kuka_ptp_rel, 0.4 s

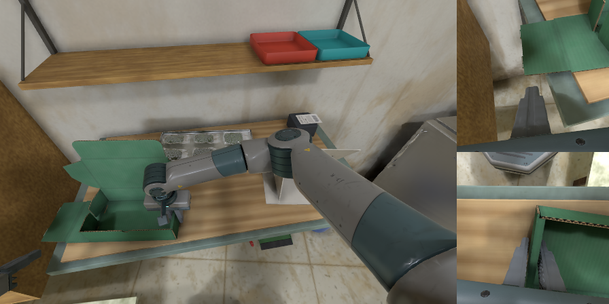R joints 72 -8 -104 88 -112 79 -81, 463 183 856, 7 0 -100, -3 100 0, 16. L joints -32 24 48 111 62 -61 -33, 347 624 840, 70 1 -72, 2 -100 1, 0. Torso joints 813. Base. Head 0 46. Camera 134 3 1539, 69 0 -72, 0 -100 0

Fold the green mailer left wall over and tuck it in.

R: PTP_REL {A1 1.34, A2 -0.47, A3 1.11, A4 0.76, A5 1.38, A6 1.28, A7 0.49}
R: GRIP(28.2)
